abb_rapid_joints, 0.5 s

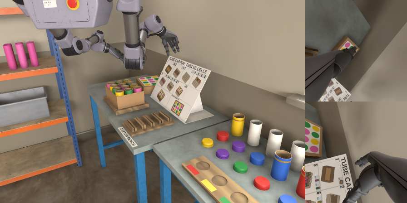R joints 16 -5 103 -37 -87 4, 503 -349 1083, -15 -38 -91, 93 -36 0, 96, tips 15 -12 123, 26 102 125, 5 107 126, -11 40 66, -27 37 60. L joints 32 -10 64 53 -65 97, 667 -26 1074, 32 -91 25, -27 17 95, 30, tips 55 -104 74, 30 -143 97, 5 -154 102, -20 -144 98, -44 -122 85. Torso joints 618. Base. Camera -901 -466 1374, 90 16 -40, 16 -99 -4
T_ROB_R: MoveAbsJ [15.5,-5.2,102.9,-36.6,-86.9,4.3], vmax, fine, tool0;
T_ROB_R: g_MoveTo 96.0;
T_ROB_R: Set_thumb [15.3,-12.1,122.6];
T_ROB_R: Set_index [25.6,102.3,125.4];
T_ROB_R: Set_middle [5.0,106.6,125.6];
T_ROB_R: Set_ring [-11.3,39.9,66.0];
T_ROB_R: Set_little [-27.0,37.5,59.6];
T_ROB_L: MoveAbsJ [32.3,-10.0,64.2,53.3,-64.6,97.4], vmax, fine, tool0;
T_ROB_L: g_MoveTo 29.6;
T_ROB_L: Set_thumb [55.1,-103.9,74.2];
T_ROB_L: Set_index [30.3,-143.3,96.6];
T_ROB_L: Set_middle [5.0,-153.7,101.9];
T_ROB_L: Set_ring [-20.1,-144.3,97.9];
T_ROB_L: Set_little [-44.2,-121.8,85.4];
Set_torso [618.3];
Set_base [0.0,0.0,0.0];

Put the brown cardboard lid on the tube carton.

T_ROB_R: MoveAbsJ [15.4,-5.1,103.1,-36.3,-86.8,4.4], vmax, fine, tool0;
T_ROB_R: Set_thumb [15.4,-12.2,122.6];
T_ROB_R: Set_index [25.5,105.2,124.6];
T_ROB_R: Set_middle [5.0,106.8,125.6];
T_ROB_R: Set_ring [-11.4,39.9,66.1];
T_ROB_R: Set_little [-27.2,38.1,59.1];
T_ROB_L: MoveAbsJ [32.3,-10.0,64.2,53.4,-64.5,97.4], vmax, fine, tool0;
T_ROB_L: Set_thumb [55.0,-103.9,74.1];
T_ROB_L: Set_index [30.1,-143.4,96.6];
T_ROB_L: Set_middle [5.0,-153.6,101.9];
T_ROB_L: Set_ring [-20.3,-144.4,97.7];
T_ROB_L: Set_little [-44.1,-121.4,85.7];
Set_base [39.5,-21.2,11.6];
